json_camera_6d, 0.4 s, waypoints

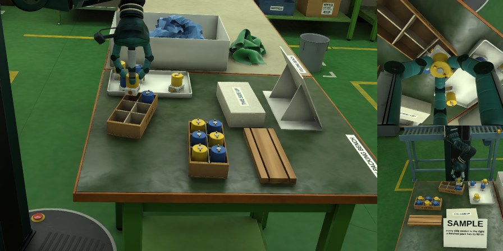R -151 -134 1201, -5 86 50, -9 -50 86, 28, tips 0 -23 152, 20 11 152, -19 11 152. Base. Camera 586, 7 -87 -49
{"arm": {"position": [-0.151, -0.134, 1.201], "rotation": [-0.995, 0.007, -0.104, -0.093, -0.502, 0.860], "gripper": 0.028, "thumb": [0.000, -0.023, 0.152], "index": [0.020, 0.011, 0.152], "middle": [-0.019, 0.011, 0.152]}, "base": [0.000, 0.000, 0.000]}

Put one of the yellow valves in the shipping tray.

{"arm": {"position": [-0.151, -0.128, 1.203], "rotation": [-0.994, -0.009, -0.112, -0.093, -0.492, 0.865], "gripper": 0.013, "thumb": [0.000, -0.010, 0.147], "index": [0.001, 0.006, 0.143], "middle": [-0.002, 0.004, 0.144]}, "base": [0.000, 0.000, 0.000]}
